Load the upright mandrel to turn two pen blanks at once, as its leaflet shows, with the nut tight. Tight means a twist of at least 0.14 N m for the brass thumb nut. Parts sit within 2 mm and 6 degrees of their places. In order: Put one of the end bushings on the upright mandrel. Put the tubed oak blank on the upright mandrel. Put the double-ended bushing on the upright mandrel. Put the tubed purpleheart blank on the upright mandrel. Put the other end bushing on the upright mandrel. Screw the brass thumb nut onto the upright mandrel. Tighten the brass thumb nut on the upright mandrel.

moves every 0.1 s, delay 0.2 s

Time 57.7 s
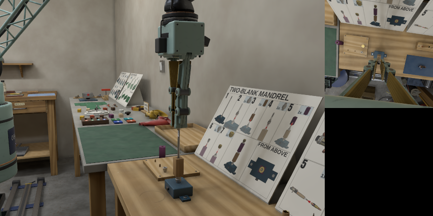C509 R512537434500600500533500406013e416419493

R500502500
R500502500
R500503500
hold
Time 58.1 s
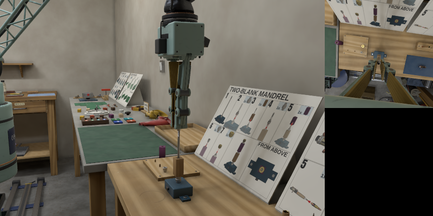C509 R512538434500600500533500406013e416419493

R500502500
R500503500
R500504500
R500504500
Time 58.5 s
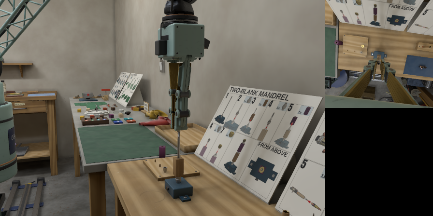C509 R512539434500600500533500406013e416419493

R500504500
R500505500
R500505500
R500506500
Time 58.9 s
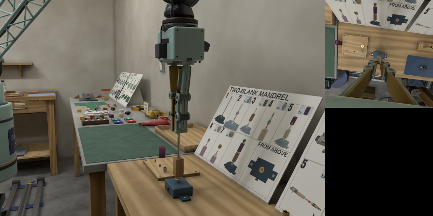C509 R512541434500600500533500406013e417420493

R500505500
R500505500
R500505500
R500506500
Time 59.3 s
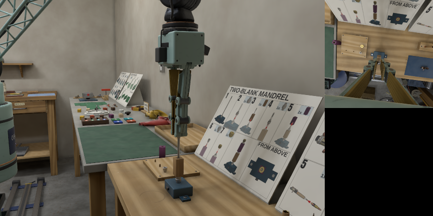C509 R512543434500600500533500406013e417421493

R500506500
R500506499
R500505499
R500506500
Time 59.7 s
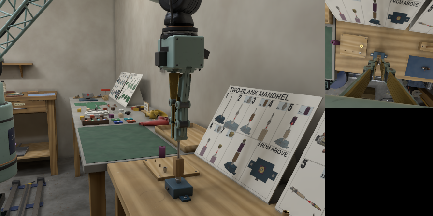C509 R512546434500600500533500406013e418422492

R500507500
R500507500
R500506500
R500506500
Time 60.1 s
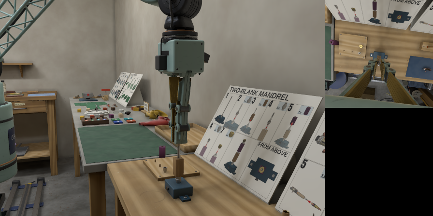C509 R512548434500600500533500406013e418423492

R500507500
R500506499
R500506499
R500506500
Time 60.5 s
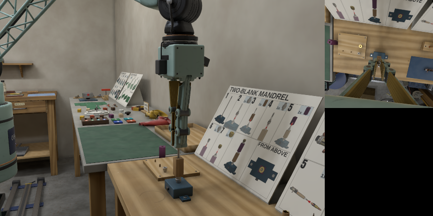C509 R512551434499600501533501406013e419424492

R500507500
R499506499
R499505499
R500505499
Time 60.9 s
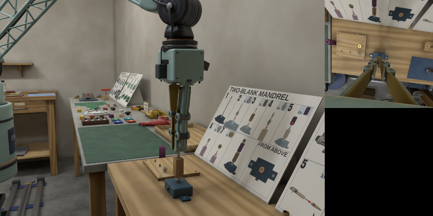C509 R512553434500600500533500406013e419425492

R500499500
hold
hold
R500499499
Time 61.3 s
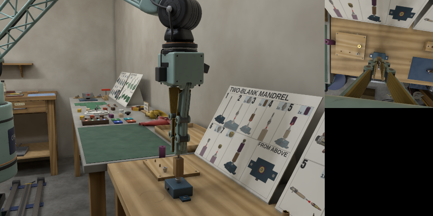C509 R512554434500600500533501406013e419425491

hold
hold
hold
R500501500
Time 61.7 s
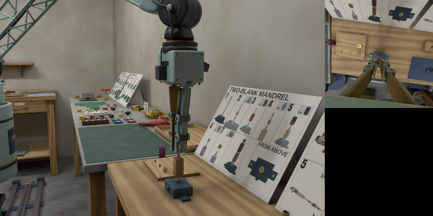C509 R512554434500600500533500406013e419425491

R499502500
R499503500
R499502500
R499502500
R499503500
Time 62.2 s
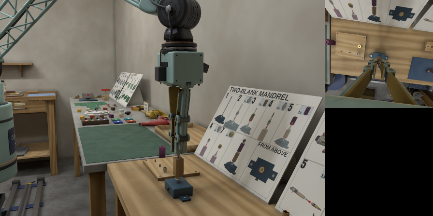C509 R512554434500600500533500406013e419425491

R500503500
R500503500
R500503500
R499503500
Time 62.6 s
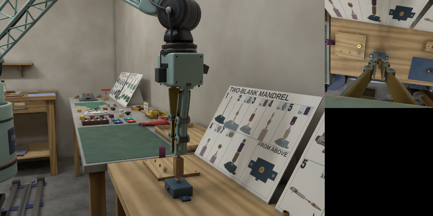C509 R512556434500600500533500406013e420426491

hold
R500501500
R500501500
hold
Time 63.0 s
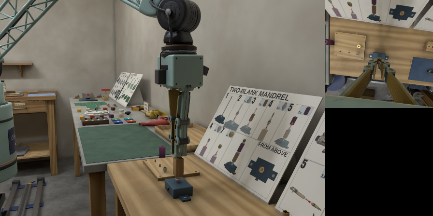C509 R512556434500600500533500406013e420426491

R500501500
R500501500
R500502500
hold
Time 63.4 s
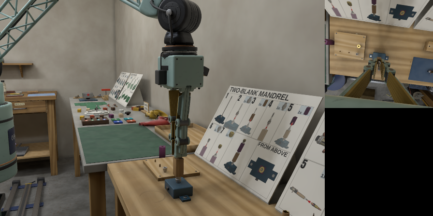C509 R512557434500600500533500406013e420426491

R500501500
R500501500
R500502500
R500502500
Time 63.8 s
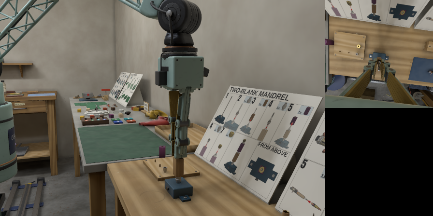C509 R512557434500600500533500406013e420427491

R500502500
hold
R500501500
R500501500
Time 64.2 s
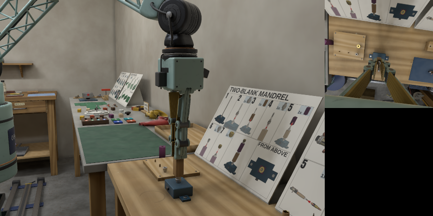C509 R512558434500600500533500406013e420427491

R500502500
hold
R500502500
R500503501
hold
R500504501
R500505500
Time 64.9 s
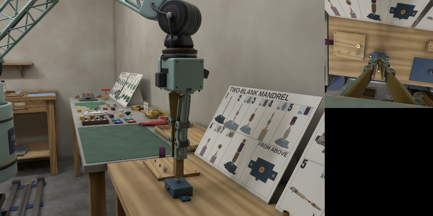C509 R512558434500600500533500406013e420427491

hold
R500500500
hold
hold
hold
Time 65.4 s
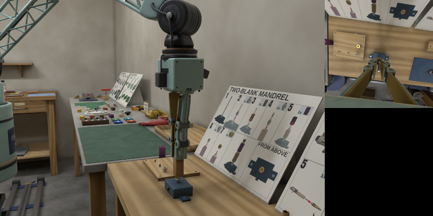C509 R512558434500600500533500406013e420427491

hold
hold
R500500501500500500514
R500500501500500500506
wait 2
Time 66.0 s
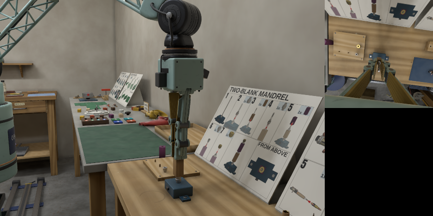C509 R512558434500600500533500406021e420427491

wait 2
R500499500
R500498500500500500506
R501495500
R502493500500500500513
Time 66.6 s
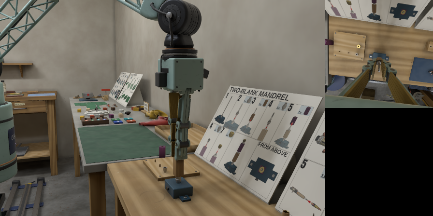C509 R512558434500600500533500406019e420427491

R504491501
R507490502500500500511
R511491504
R514494505500500500505
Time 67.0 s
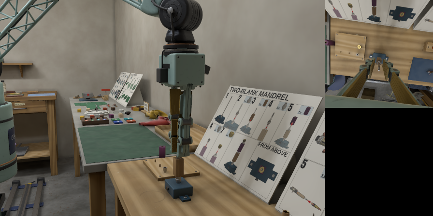C509 R514554434500600500533500406041e420426492

R518497506
R520499509
R518500515
R514500522
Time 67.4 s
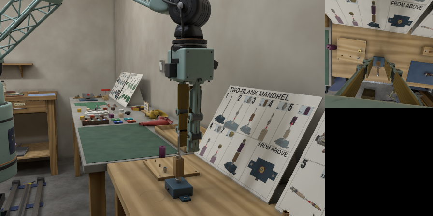C509 R521552437499600500533500406046e424431493

R505502526
R497503527
R491503527
R489501527
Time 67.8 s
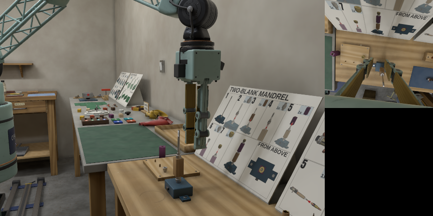C509 R523553447499600500533500406046e426428499

R488502526501501500500
R487501526501503500500
R488501525501506501500
R489503525501507501500
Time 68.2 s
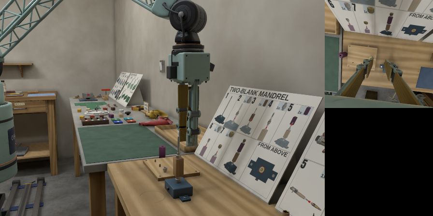C509 R519554457501600500532500405046e423421504

R490504525501508501500
R489503526501508501500
R490502527500508501500
R489501527500508501500
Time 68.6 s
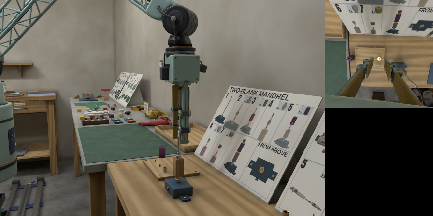C509 R514556469500600500520500402046e421412511

R489501527501508501500
R488501526501508501500
R489501526501508501500
R489502527501508501500
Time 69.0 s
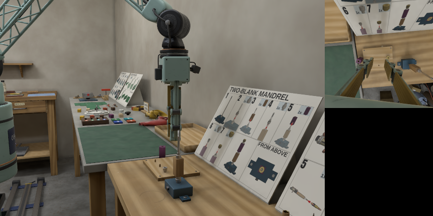C509 R510556478500600500510500400046e419407516

R489503526501507500500
R489502527501507500500
R489504527501508501500
R491506525501507501500
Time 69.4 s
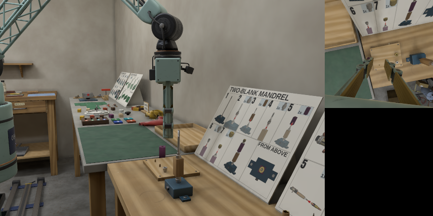C509 R505557491501600500497500400046e417400524

R492512521501504501500
R493517517
R496522510
R497522505
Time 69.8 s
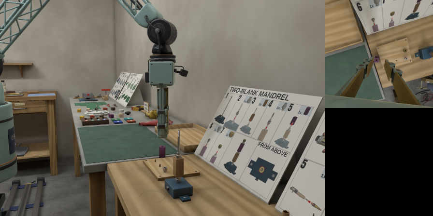C509 R501561500500600500490500400046e417399527

R499521501
R499520500
R500517500
R500513500
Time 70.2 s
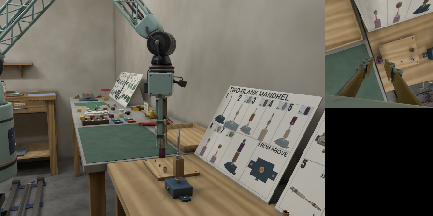C509 R500570502499600500490500400046e420403528

R500510500
R500508500
R500506500
R500504501
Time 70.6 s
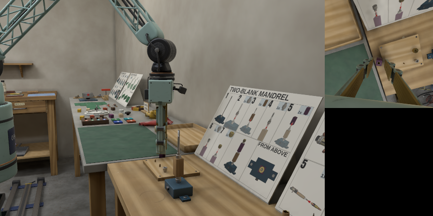C509 R500576501499600501490501400046e423407527

hold
hold
hold
hold
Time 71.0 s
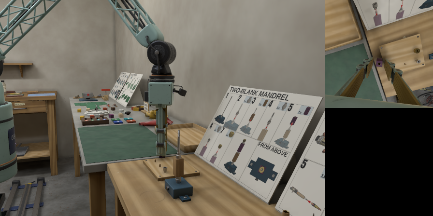C509 R500577502500600501490501400046e423407527

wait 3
R500500500500501500494
R501499499500501500488
hold
R501500499
hold
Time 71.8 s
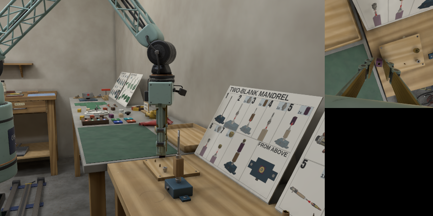C509 R501576501500600501489501401034e423407526

R501500500500500500495
hold
hold
hold
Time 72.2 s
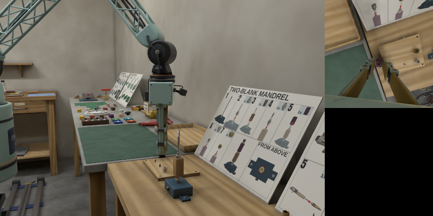C509 R501577501500600501489501401029e423407526

R500500500500499500496
hold
R500500500500500500495
hold
hold
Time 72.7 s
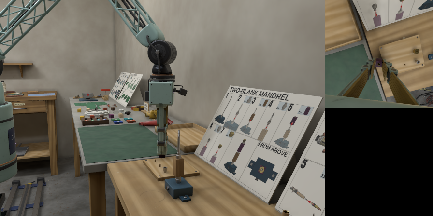C509 R501577501500600501490501400025e423407526

hold
R500500500500500500490
hold
hold
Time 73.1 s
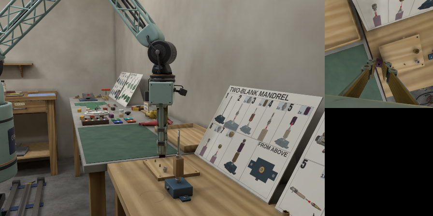C509 R501577501500600501490501401022e423407526

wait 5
R500499500
R500498499
R500495500
R500492500
R500488500
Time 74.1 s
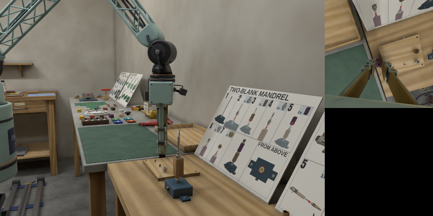C509 R501576501500600501490501400022e423407527

R500485500
R500482500
R500480499
R501477496500498500500
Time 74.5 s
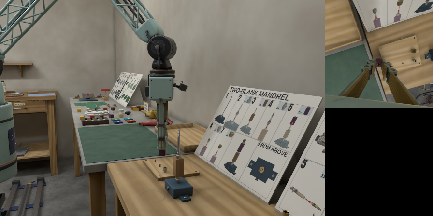C509 R501571501500600501490501401022e420403527

R501476493500497501500
R501475489500496501500
R503476484500495500500
R503478479500494500500
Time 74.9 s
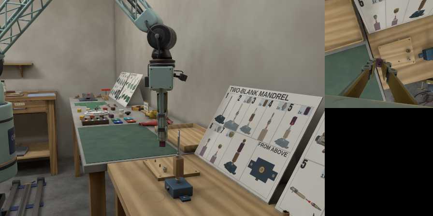C509 R501562500500600500492500400022e417400528

R504481476500494500500
R504483475500494501500
R505483474500494500500
R505484474500494500500
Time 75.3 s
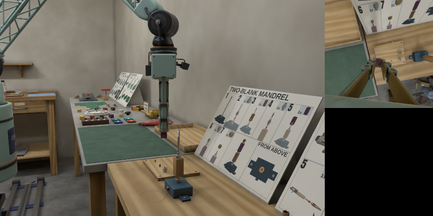C509 R503552491500600501502501400022e414397523

R504485475499494500500
R505485474499494500500
R505484474499494500500
R505484474499495500500
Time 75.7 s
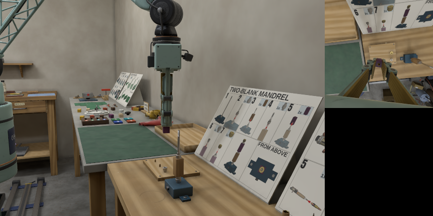C509 R504545480499600501511501401022e413398518

R504484474499495500500
R504483474500494500500
R505483475500494499500
R505484475500494499500
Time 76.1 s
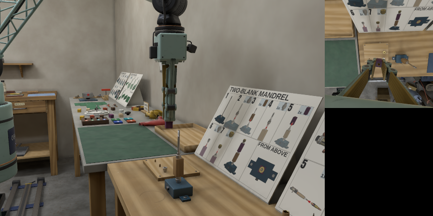C509 R506538469499600500519501402022e412400513

R504485475499494500500
R505486473499494500500
R505487472499495500500
R504489471500496500500
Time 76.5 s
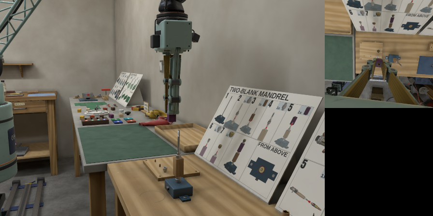C509 R508532460499600501527501404022e412402509

R504491472500497500500
R504495472
R504499473
R504503475499500499500
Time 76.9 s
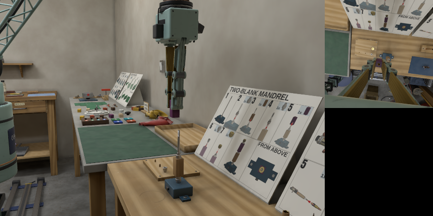C509 R510527448499600501533501406022e413407502

R503506478
R502507482
R502508487
R502509492
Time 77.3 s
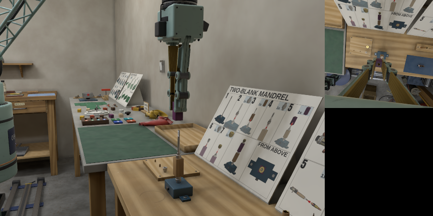C509 R512528436499600501533501406022e415415495

R502509496
R501505498
R500504500
hold
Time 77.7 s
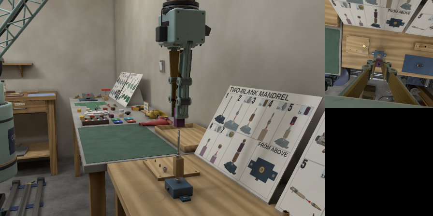C509 R512531433499600501533501406022e416418494

hold
R500500500
hold
hold
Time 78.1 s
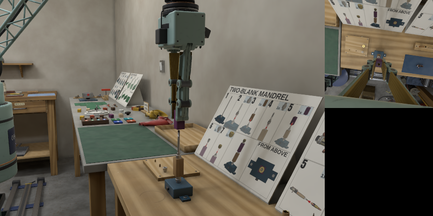C509 R512532433500600500533500406022e415417494

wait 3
R499500501
hold
R499500502
R499501501
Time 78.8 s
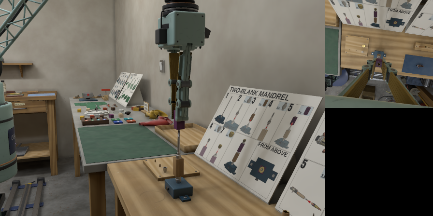C509 R512532434500600500533500406022e415417494

hold
R500501500
R501502500
hold
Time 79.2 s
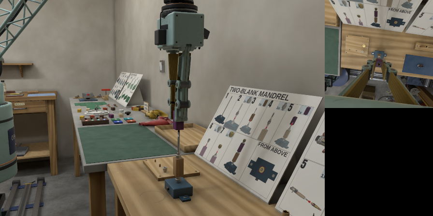C509 R512532434500600500533501406022e415417494

R500502500
hold
R500502500
R500502500
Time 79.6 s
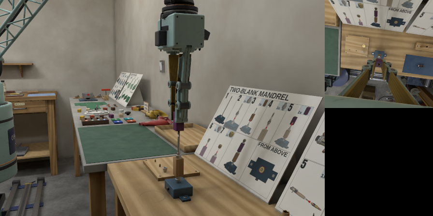C509 R512533434500600500533501406022e415417494

R500503500
R500503500
R500503500
R500504500
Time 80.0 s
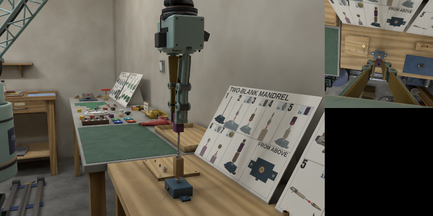C509 R512534434500600500533500406022e416417494

R500505500
R500506500
R500506500
R500506500
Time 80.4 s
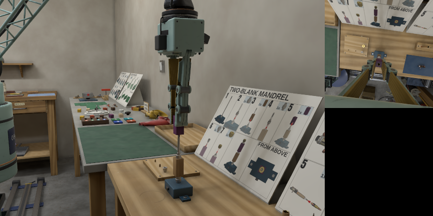C509 R512536434500600500533501406022e416418494

R500507500
R499507500
R500506500
R500505500
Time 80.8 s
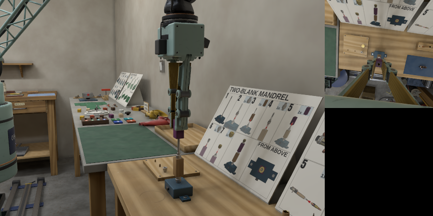C509 R512539434499600500533501406022e416419493

R500505500
R500506500
R500505500
R500505500
